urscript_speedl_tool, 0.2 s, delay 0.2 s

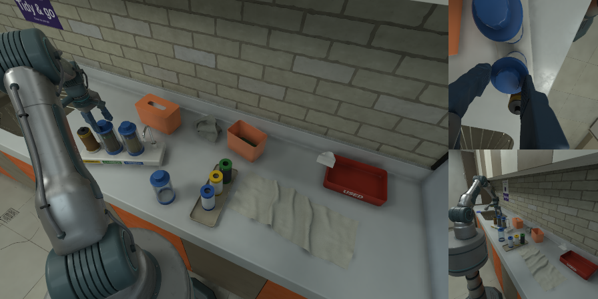R -516 694 704, 0 100 0, -43 0 -90, 56. Base. Camera 901, 1 76 65, 100 -1 0

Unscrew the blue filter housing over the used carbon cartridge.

speedl(in_tool([-0.038, -0.005, -0.001, 0.01, -0.03, 1.44]), a=5)
rq_move(97)
set_base([0.000, 0.000, 0.00])
